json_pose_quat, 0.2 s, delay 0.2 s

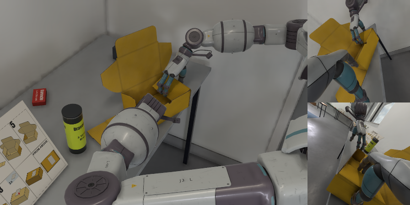R 657 -352 880, 6 16 -98, 29 94 17, 85, tips 17 -3 152, 30 104 155, 6 102 154. L 637 -75 889, 17 -1 -99, -47 88 -9, 117, tips 21 14 152, 24 -115 157, 5 -132 154. Base. Camera 204 752 1810, 33 -69 -65, -88 -47 4
{"right": {"position": [0.657, -0.352, 0.880], "rotation": [0.019, 0.148, 0.985, 0.085], "gripper": 0.085, "thumb": [0.017, -0.003, 0.152], "index": [0.030, 0.104, 0.155], "middle": [0.006, 0.102, 0.154]}, "left": {"position": [0.637, -0.075, 0.889], "rotation": [0.081, -0.247, 0.965, -0.025], "gripper": 0.117, "thumb": [0.021, 0.014, 0.152], "index": [0.024, -0.115, 0.157], "middle": [0.005, -0.132, 0.154]}, "base": [0.000, 0.000, 0.000]}

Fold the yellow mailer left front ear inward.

{"right": {"position": [0.658, -0.345, 0.877], "rotation": [0.018, 0.147, 0.985, 0.093], "gripper": 0.070, "thumb": [0.022, 0.020, 0.153], "index": [0.030, 0.100, 0.155], "middle": [0.006, 0.100, 0.154]}, "left": {"position": [0.623, -0.088, 0.884], "rotation": [0.078, -0.235, 0.969, -0.023], "gripper": 0.119, "thumb": [0.021, 0.013, 0.152], "index": [0.033, -0.144, 0.148], "middle": [0.005, -0.131, 0.154]}}
